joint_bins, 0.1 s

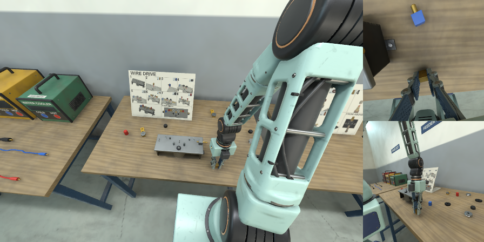R joints 8 26 8 143 -15 20 3, 280 -10 28, -14 -2 -99, 19 -98 0, 20. Torso joints 379. Base. Camera -3 143 692, 64 6 -76, 10 -100 0

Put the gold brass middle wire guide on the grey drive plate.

131 121 132 129 131 134 125 0 128 128 128 128
